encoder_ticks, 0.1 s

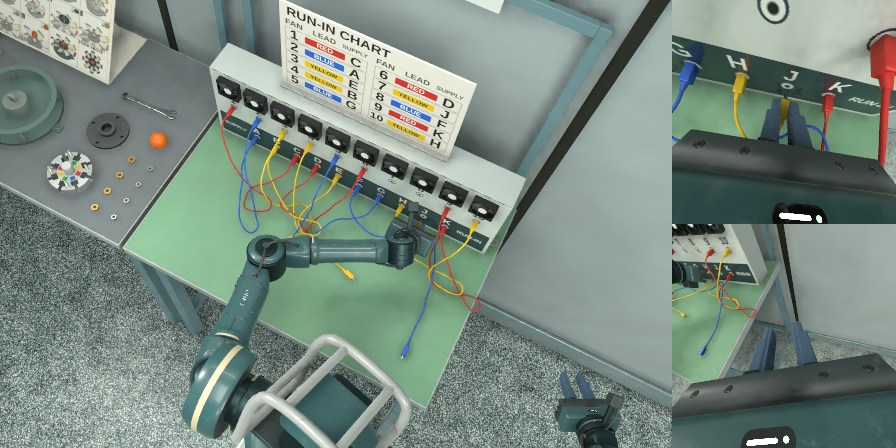R joints 112 109 -99 121 -72 48 -20, 419 -407 210, 75 39 -53, 46 -89 0, 24. L joints 78 15 -85 76 -144 69 69, 658 36 63, 71 0 -71, 0 -100 0, 11. Torso joints 357. Base. Camera -105 -54 1593, 40 16 -90, 46 -89 4
3319,3292,926,3420,1225,2597,1820,24,2930,2215,1086,2914,414,2838,2833,11,357,0,0,2048

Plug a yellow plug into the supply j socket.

3319,3292,926,3420,1226,2596,1819,24,2925,2213,1086,2905,409,2826,2834,0,357,0,0,2048
